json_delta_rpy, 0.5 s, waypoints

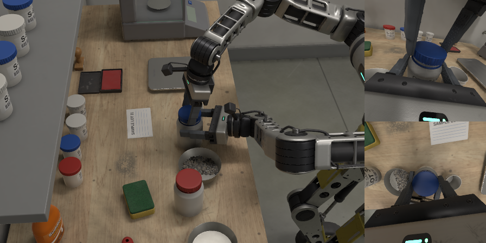R 558 -63 1022, 19 2 -98, 14 -99 0, 63. L 562 -64 978, 95 -28 -14, -28 -96 0, 75. Camera 629 915 1959, -4 -71 -71, -100 6 -1

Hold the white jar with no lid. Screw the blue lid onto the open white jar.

{"right": {"position": {"x": 1.8, "y": 3.3, "z": -5.3}, "rotation": {"roll": 0.1, "pitch": 0.2, "yaw": 0.1}, "grip": 0.47}, "left": {"position": {"x": 1.7, "y": 3.0, "z": -1.4}, "rotation": {"roll": -0.3, "pitch": 0.2, "yaw": 0.7}, "grip": 0.56}}
